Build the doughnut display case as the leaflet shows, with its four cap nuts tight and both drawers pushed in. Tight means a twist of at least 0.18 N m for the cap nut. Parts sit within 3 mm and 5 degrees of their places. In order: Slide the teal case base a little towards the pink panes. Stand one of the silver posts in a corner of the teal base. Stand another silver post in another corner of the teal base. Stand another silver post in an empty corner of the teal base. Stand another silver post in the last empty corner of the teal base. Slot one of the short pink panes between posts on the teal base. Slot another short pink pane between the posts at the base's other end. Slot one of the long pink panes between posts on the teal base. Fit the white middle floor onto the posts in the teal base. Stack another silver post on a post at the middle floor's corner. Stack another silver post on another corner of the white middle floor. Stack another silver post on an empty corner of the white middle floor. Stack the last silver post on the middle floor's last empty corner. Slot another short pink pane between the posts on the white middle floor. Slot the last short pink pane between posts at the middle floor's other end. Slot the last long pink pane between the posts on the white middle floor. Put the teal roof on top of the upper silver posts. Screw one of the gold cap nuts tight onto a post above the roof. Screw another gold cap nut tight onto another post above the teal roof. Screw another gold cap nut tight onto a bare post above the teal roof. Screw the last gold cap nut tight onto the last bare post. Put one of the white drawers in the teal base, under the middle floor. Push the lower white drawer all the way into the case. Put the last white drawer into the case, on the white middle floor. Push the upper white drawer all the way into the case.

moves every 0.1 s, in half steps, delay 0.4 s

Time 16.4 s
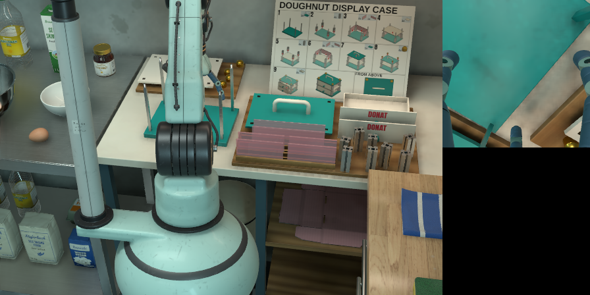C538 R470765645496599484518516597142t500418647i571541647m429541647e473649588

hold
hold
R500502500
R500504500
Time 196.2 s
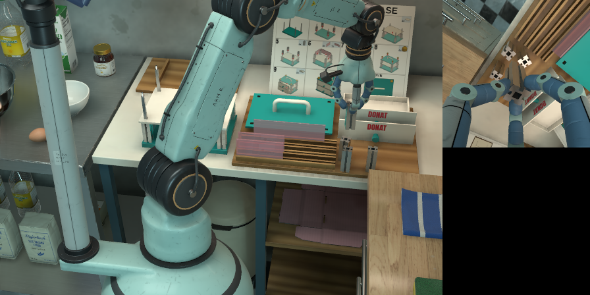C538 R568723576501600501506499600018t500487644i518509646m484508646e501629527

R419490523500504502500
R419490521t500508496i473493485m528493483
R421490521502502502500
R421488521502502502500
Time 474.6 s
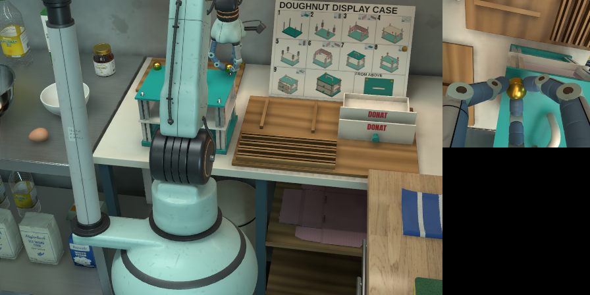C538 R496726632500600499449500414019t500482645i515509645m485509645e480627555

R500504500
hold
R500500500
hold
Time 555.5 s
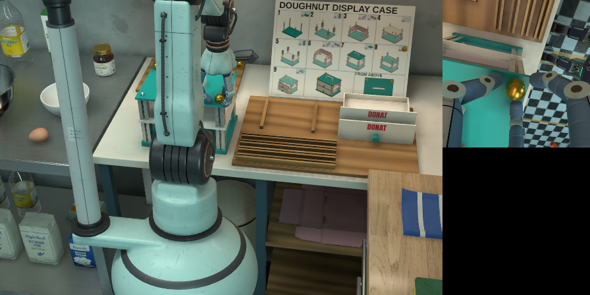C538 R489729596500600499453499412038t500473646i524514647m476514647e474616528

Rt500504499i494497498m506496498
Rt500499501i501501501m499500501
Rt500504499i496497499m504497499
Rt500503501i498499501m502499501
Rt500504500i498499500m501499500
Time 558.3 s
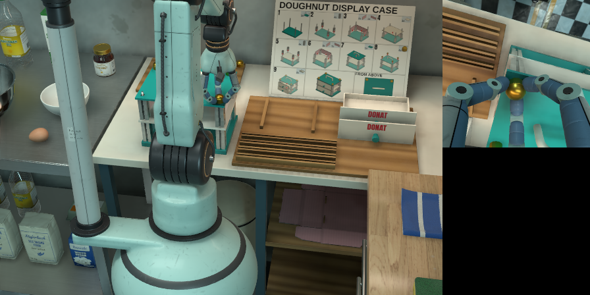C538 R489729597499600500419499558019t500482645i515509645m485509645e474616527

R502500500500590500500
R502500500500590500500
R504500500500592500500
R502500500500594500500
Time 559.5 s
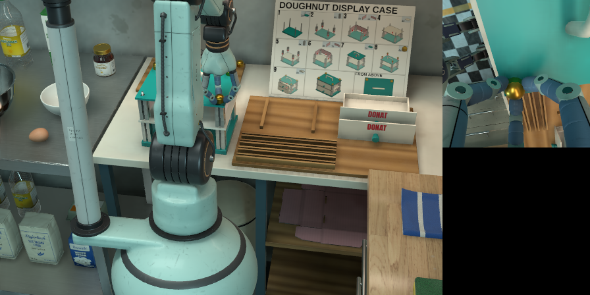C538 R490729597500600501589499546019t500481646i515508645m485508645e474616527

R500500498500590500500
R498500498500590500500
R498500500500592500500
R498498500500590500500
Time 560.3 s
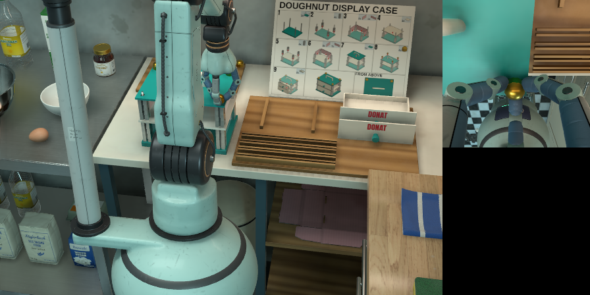C538 R490729596500600500564499423019t500481646i514508645m485508646e474616527

R500500502500528500500t500509496i491495495m510491494
Rt500508497i493495497m508492495
Rt500509496i492494495m510491494
Rt500510495i490493494m512490492
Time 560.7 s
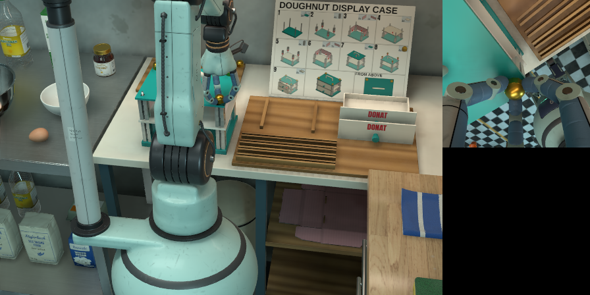C538 R489729596500600499511499401019t500481646i514508645m484508646e474616527

Rt500508496i492494495m510492494
Rt500503499i497498499m503497498
Rt500499500i501501500m499501500
Rt500497500i503502500m497501500
Rt500495500i504502500m496502500
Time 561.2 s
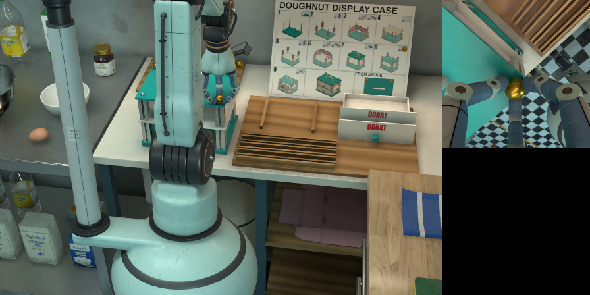C538 R489729596500600499504499400020t500480646i514509645m483509646e474616527

R500500500t500493501i508504501m493504501
Rt500495501
Rm497503500
R500500500500496500500i502501501m499501500
R500500500500480500500
R500500500500456500500
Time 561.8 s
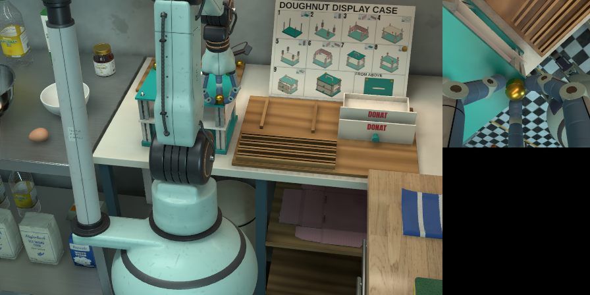C538 R489729596500600499504499400033t500474646i520512646m478512646e474616527

R500500500500430500500
R500500500500408500500
R500500500500398500500
R500500500500398500500
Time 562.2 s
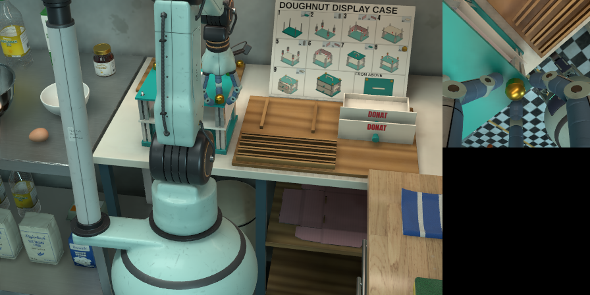C538 R489729596500600499514499401038t500473647i524514647m476513646e474616527

R500500500500398500500
R500500500500398500500
R500500500500398500500
R500500500500396500500
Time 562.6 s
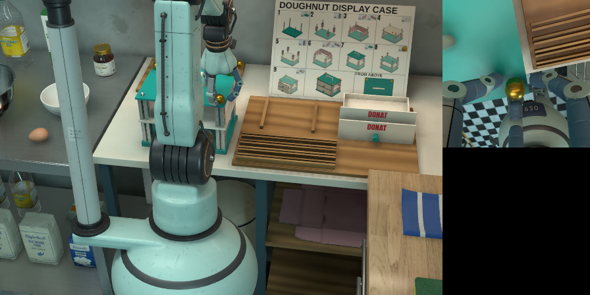C538 R489729596500600499573499432038t500473647i524514647m476513646e474616527

R500500500500398502500
R500500500500398502500
R500500500500396500500
R500500500500398500500
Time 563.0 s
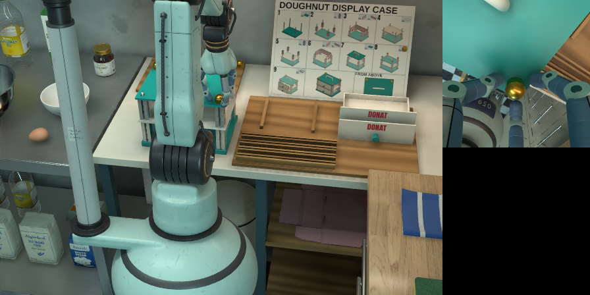C538 R489729596501600500600499503038t500473647i524514647m476513646e474616527

R500500500500398500500
R500500500500398500500
R500500500500398500500
R500500500500396500500
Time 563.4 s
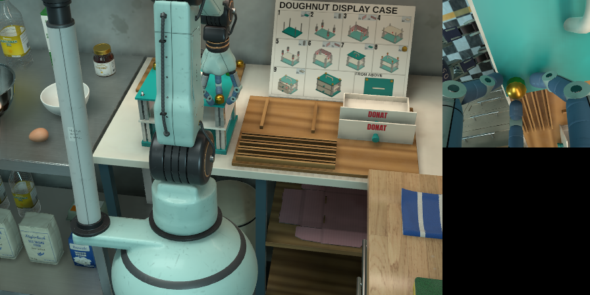C538 R489729596500600501571500571038t500473647i524514647m476513646e474616527

R500500500500398500500
R500500500500398500500
R500500500500396498500
R500500500500398498500
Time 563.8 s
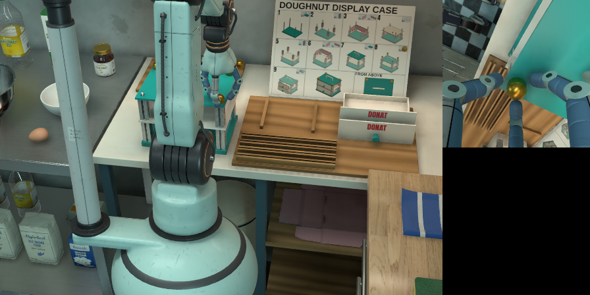C538 R489729596500600501501499600038t500473647i524514647m476513646e474616527

R500500498500396500500
R500500498500396500500
R500500500500396500500
R500500502500398500500
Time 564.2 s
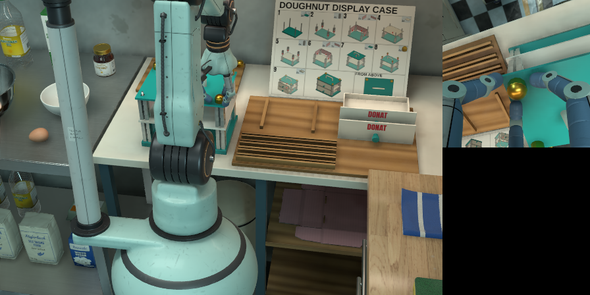C538 R489729596500600500432500573038t500473647i524514647m476513646e474616527

R500500500500398500500
R500500500500398500500
R500500500500398500500
R500500500500400500500
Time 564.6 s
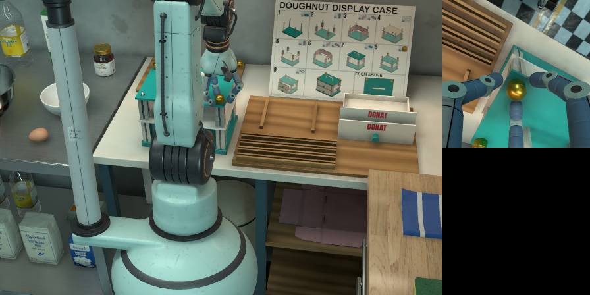C538 R489729596500600500400500505038t500473647i524514647m476513646e474616527

R500500500500418500500
R500500500500440500500
R500500500500468500500
hold
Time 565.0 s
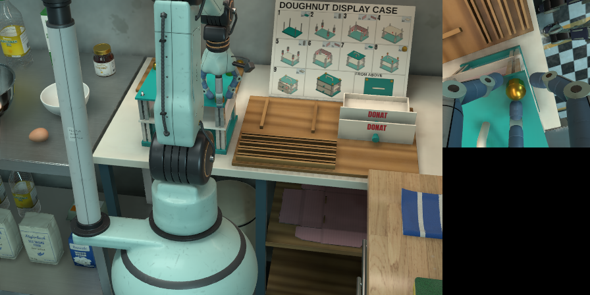C538 R489729596500600499425499434038t500473647i524514647m476513646e474616527

hold
hold
Rt500504498i495497498m505497498
Rt500502500i498499500m502499500
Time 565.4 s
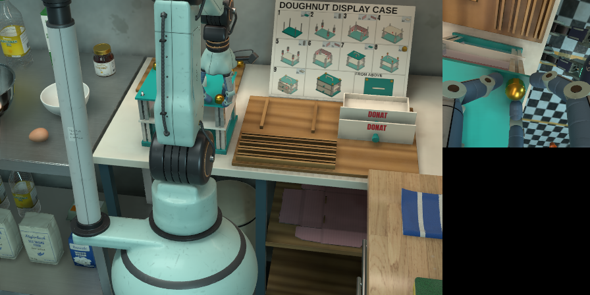C538 R489729596500600499454499411038t500473647i524514647m476513646e474616527

Rt500504499i494497498m505497498
Rt500502501i498498501m502499501
Rt500508501i494496501m507497501
Rt500503499i497498499m504498499
Rt500503500i497498500m503499500
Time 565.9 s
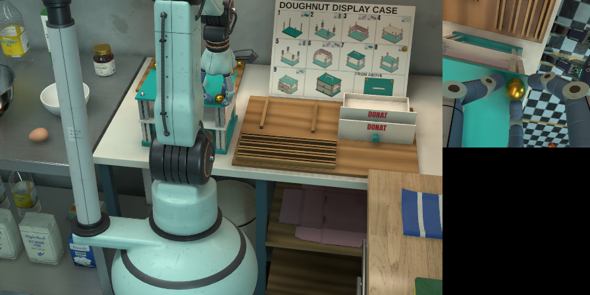C538 R489729596500600499453499412033t500475646i521512646m479512646e474616527

R500498500
Rt500507498i493496497m507496497
Rt500511495i487493493m513492493
R500500500t500510496i489494494m511493494
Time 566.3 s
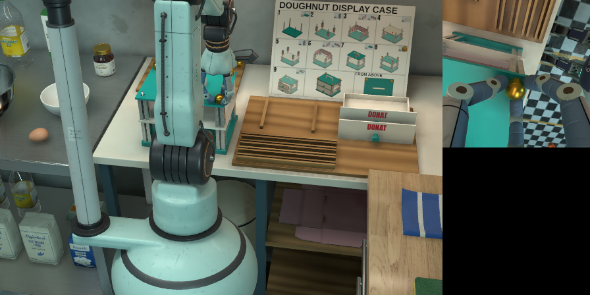C538 R489729596500600499453499412023t500480646i516509646m483510646e474616527

hold
hold
hold
Rt500508496
hold
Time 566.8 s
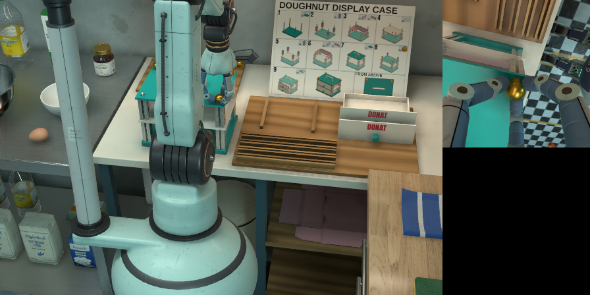C538 R489729596500600499453499412020t500482646i515508646m484509646e474616527

hold
R500498500500518500500
R500498500500540500500
R500498500500564500500
R500498500500582500500
R500498502500588500500t500509496i489495495m511492494
R500498502500590500500t500510496i487494494m513491493
R500498502500592500500t500511495i485493492m514490492
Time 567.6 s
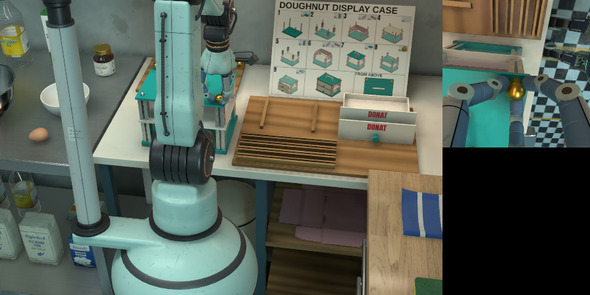C538 R489729596500600499431499428020t500482646i515508646m484510646e474616527

R500498502500592500500t500512495i484493492m514489492
R500498502500590500500
R500498502500590500500
R502498502500590500500
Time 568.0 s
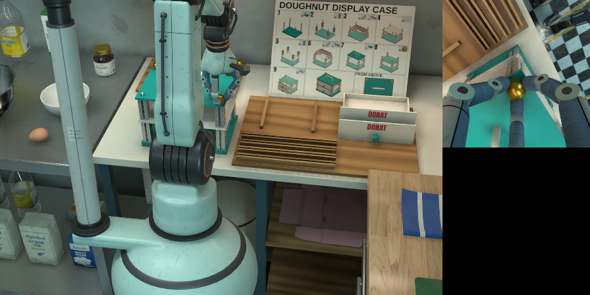C538 R489729596499600500401499486019t500482646i515508646m485510646e474616527

R502498502500592500500
R502498502500590500500
R502498502500590500500
R502498502500592500500
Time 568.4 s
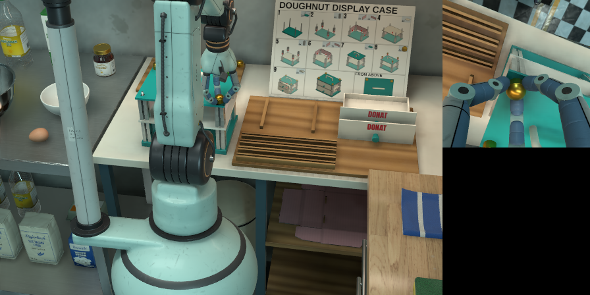C538 R489729596499600500414499552019t500483646i515508646m485510646e474616527

R502498502500590500500i483494491
R504498502500590500500
R504498502500590500500
R504498500500590498500
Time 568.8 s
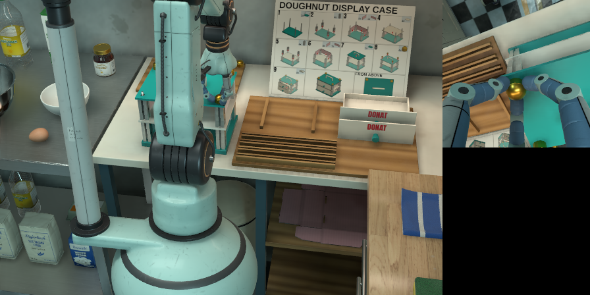C538 R489729597499600500466500594019t500483646i516508646m485510646e474616527

R504498500500590498500
R504498500500590500500
R504498500500590500500
R504498500500590500500
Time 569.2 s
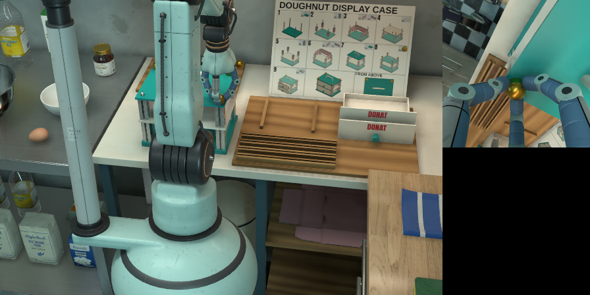C538 R489729597500600500532500595019t500482646i516508646m485509646e474616527

R504498500500590500500
R504498498500590500500
R504498498500592500500
R502498498500590498500
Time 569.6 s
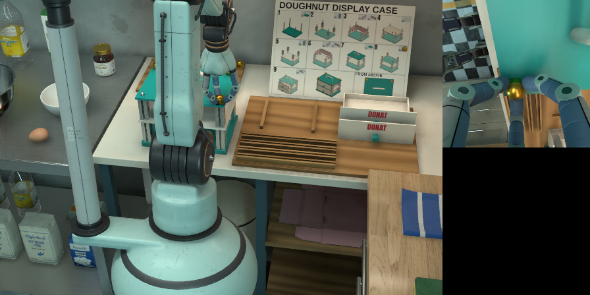C538 R489729597500600500584500554019t500482647i515508646m485509646e474616527

R502498498500590498500i484496492m514489492
R502498496500590500500
R502498496500590500500
R500498496500590500500
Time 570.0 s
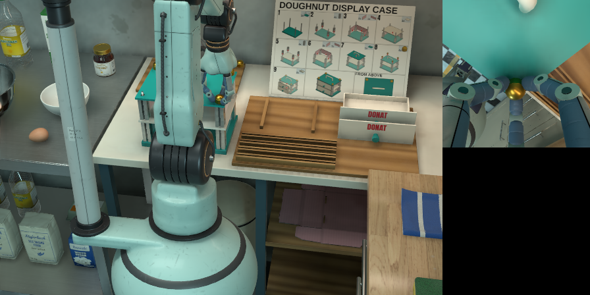C538 R489729597500600500599500489019t500482647i515508646m485509646e474616527

R500498498500592500500
R500498498500590500500
R500498498500586500500
R500498498500572500500
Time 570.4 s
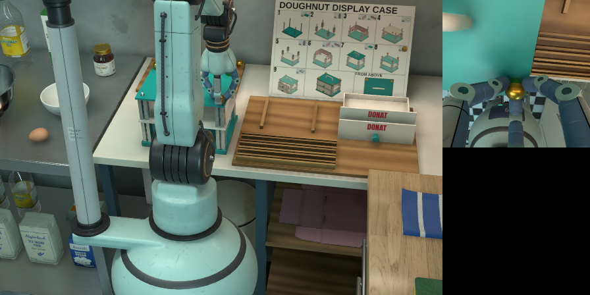C538 R489729597500600500571500429019t500482647i514509646m484508646e474616527

R500498498498552500500
R498498498498528500500t500510494i488495494m513491492
Rt500509496i490497496m511493494
Rt500510495i489496495m512492493
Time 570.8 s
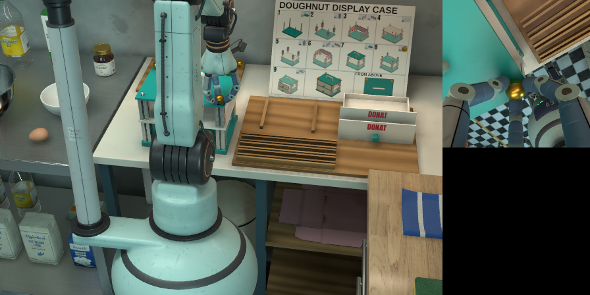C538 R490729597500600500516500401019t500482647i514509646m484508646e474616527

Rt500511495i487495494m514491492
R500498500t500509496i489496495m511493494
Rt500503499i496499499m504497499
Rt500499500i501501500m499501500
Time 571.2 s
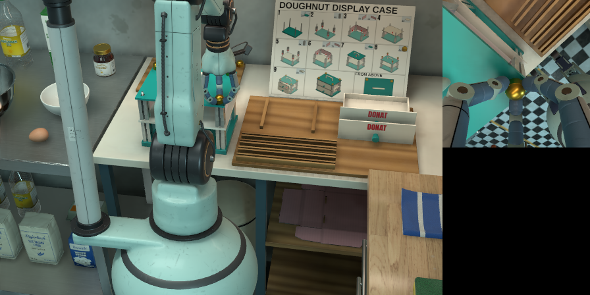C538 R489729596500600499504499400019t500482646i515508646m484509646e474616527

Rt500497500i503502500m497501500
Rt500495500i504503500m496502500
Rt500492500i508505500m493504500
Rt500494500i506504500m495504500
Ri504502500
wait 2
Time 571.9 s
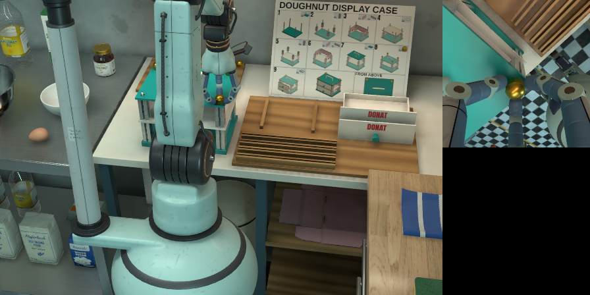C538 R489729596500600499504499400031t500476647i519512646m479511647e474616527

R500500500500496500500
R500500500500480500500
R500500500500456500500
R500500500500430500500
R500500500500408500500
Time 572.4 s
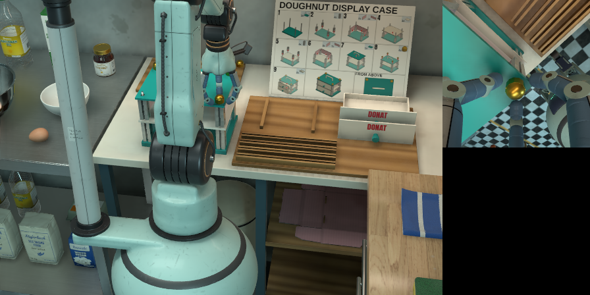C538 R489729596500600499505499400038t500472647i523514646m476514647e474616527

R500500500500400500500
R500500498500398500500
R500500498500398500500
R500500500500396500500
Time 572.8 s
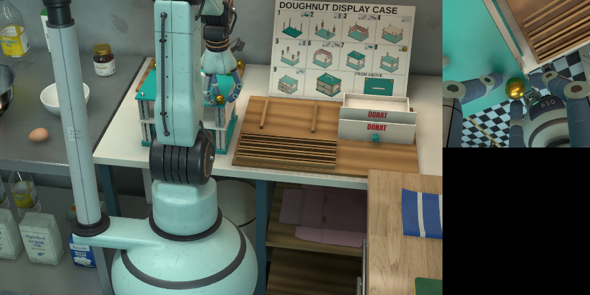C538 R489729596500600499551499414038t500472647i523514646m476514647e474616527

R500500500500398502500
R500500500500398502500
R500500500500398500500
R500500500500398500500
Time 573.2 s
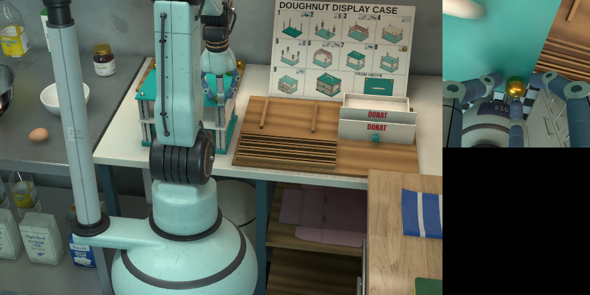C538 R489729596501600500597499474038t500472647i523514646m476514647e474616527

R500500500500396500500
R500500500500396500500
R500500500500398500500
R500500500500398500500
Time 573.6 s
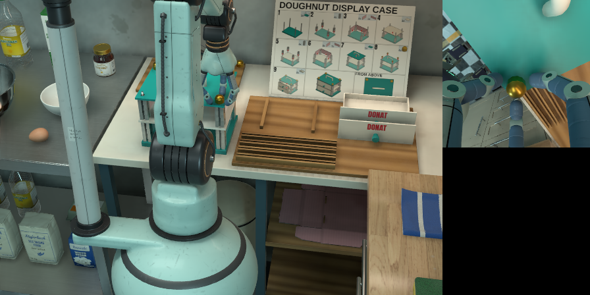C538 R489729596500600500588500548038t500472647i523514646m476514647e474616527

R500500500500398500500
R500500500500398500500
R500500500500396500500
R500500500500398500500
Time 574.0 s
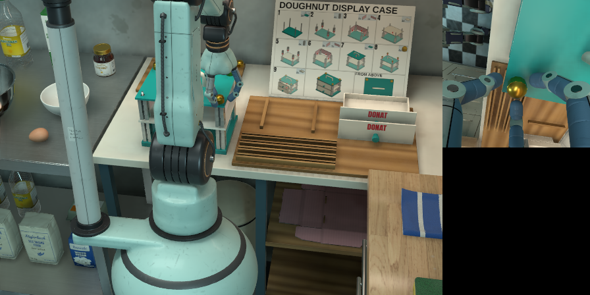C538 R489729596500600501529499596038t500472647i523514646m476514647e474616527

R500500500500398500500
R500500500500396500500
R500500500500396498500
R500500500500398498500
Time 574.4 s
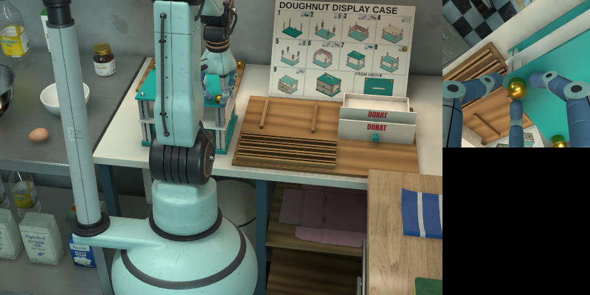C538 R489729596499600501455499589038t500472647i523514646m476514647e474616527

R500500500500398500500
R500500500500398500500
R500500500500396500500
R500500500500398500500
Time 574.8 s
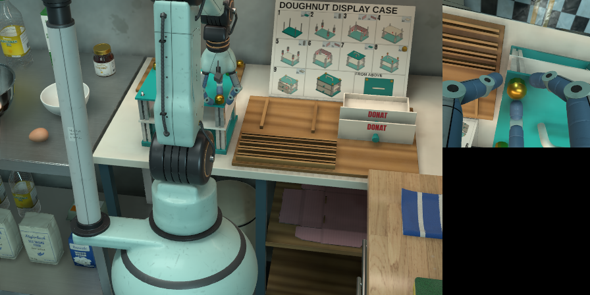C538 R489729596500600500405500532038t500472647i523514646m476514647e474616527

R500500502500398500500
R500500502500402500500
R500500500500418500500
R500500498500440500500
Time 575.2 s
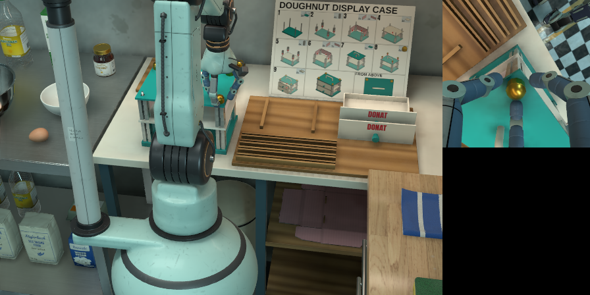C538 R489729596500600500409499458038t500472647i523514646m476514647e474616527

R500500500500468500500
hold
hold
hold
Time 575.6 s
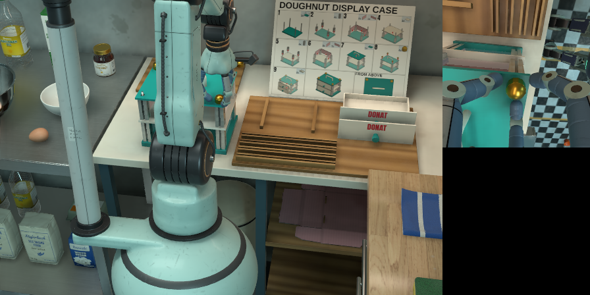C538 R489729596500600499450499414038t500472647i523514646m476514647e474616527

Rt500502499i498499499m503498499
R500502498t500506498i493496497m507495497
Rt500510500i492495500m509495500
Rt500510501i492495501m509495501
Rt500504501i498499501m502499501
Rt500500498i499500498m503498497
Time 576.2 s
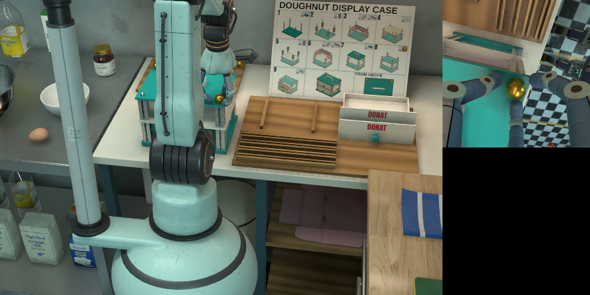C538 R489729596500600499453499412036t500473646i522513646m478513646e474616527

Rt500505495i494496495m509494493
Rt500507495i492495494m511493492
Ri493496496m510494494
R502498500t500505498i495498498m508496496
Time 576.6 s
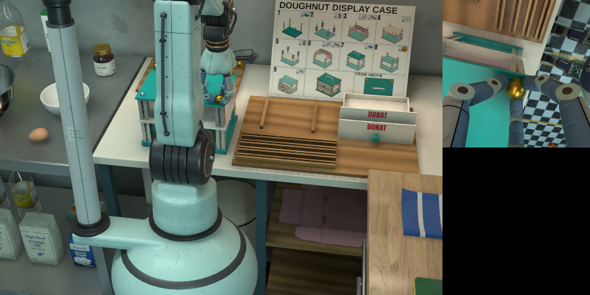C538 R489729596500600499453499412022t500480647i516509646m483510647e474616527

Ri496498499m507497497
Ri496498498m508496496
Rt500506497i494496497m510494495
Rt500507497i492495496m512493494
R502498500500502500500t500508496m513493493
R502498500500518500500
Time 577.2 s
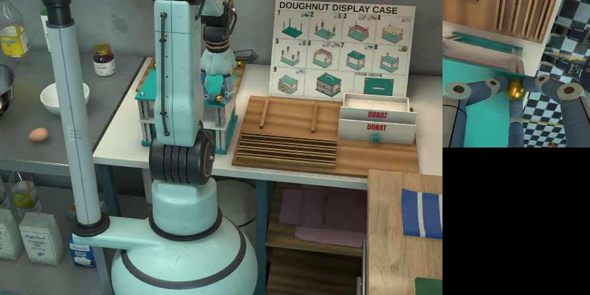C538 R489729596500600499453499412021t500481645i515509644m484509645e474616528

R500498500500538500500
R500498500500562500500
R500498500500582500500i491496496m511492494
R502498500500590500500t500504498i495500498m506494496
R502498500500590500500m505493496
R502498502500590500500t500503499m505492496
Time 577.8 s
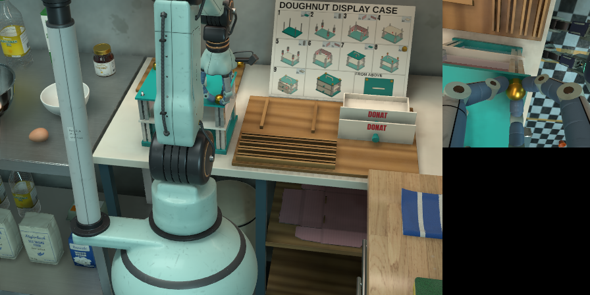C538 R489729596500600499437499422020t500481644i515508644m485510645e474616528

R500498502500590500500t500504499i493500497m507490495
R500498502500592500500t500505498i490500496m508488494
R502498502500592500500t500506497i488500495m509487493
R502498502500592500500i487501495
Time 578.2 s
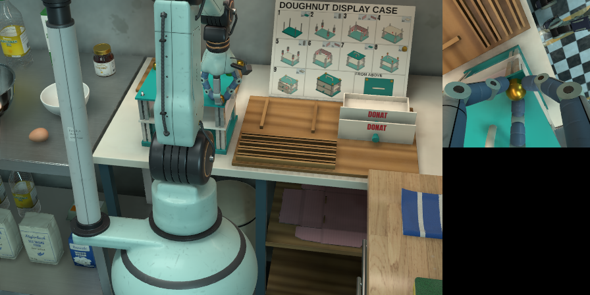C538 R489729596499600500403499477020t500482644i516507644m485512645e474616528

R502498502500592500500
R502498502500592500500i486503495m508486493
R500500500500474500500m507485493
Rt500507497m504485494
